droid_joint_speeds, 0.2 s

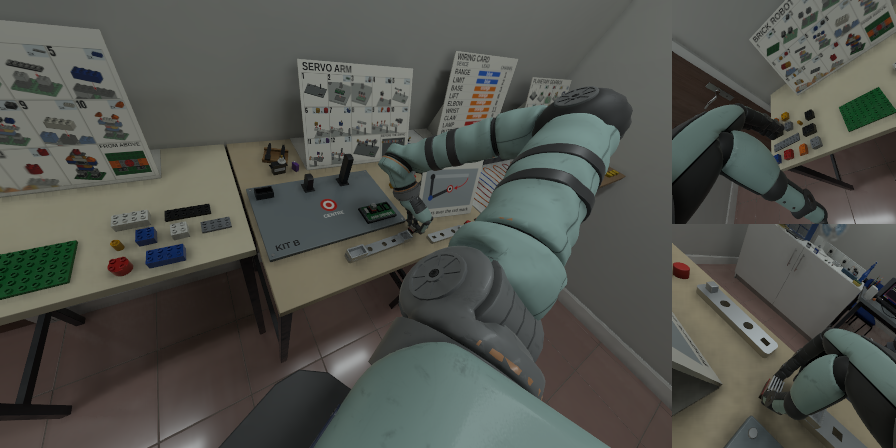R joints 46 119 -74 112 -110 106 -13, 209 -568 820, -9 -24 -97, -98 20 4, 6, tips 13 24 104, 13 49 105, 6 37 61. L joints 106 89 -54 118 123 -107 90, 492 252 1102, 0 0 -100, -100 0 0, 81, tips 13 10 103, 18 -89 104, 3 -90 105. Torso joints 155. Base. Head -49 41. Camera 173 -65 1262, 32 -57 -75, -73 -66 18

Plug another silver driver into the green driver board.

[0.01, 0.07, 0.03, 0.02, 0.01, 0.06, -0.06, 1.00, 0.000, 0.013, -0.001, 0.004, -0.008, -0.003, 0.000, 0.000, 0.000, 0.00, 0.00, 0.00, 0.00, 0.00, 0.00, 0.00, 0.00, 0.000, 0.000, 0.000, 0.000, 0.000, 0.000, 0.000, 0.000, 0.000, 0.000, 0.000, 0.000, 0.00, 0.00, 0.00]
